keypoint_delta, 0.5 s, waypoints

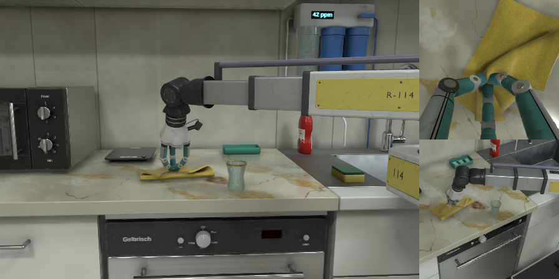R -111 260 1081, -9 93 36, 21 37 -90, 3, tips 0 -12 145, 8 2 147, -8 2 147. Camera 1192, 0 16 99, 100 0 0

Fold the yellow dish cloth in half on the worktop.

R495504516504508487508508473t500499502i503505500m497505500
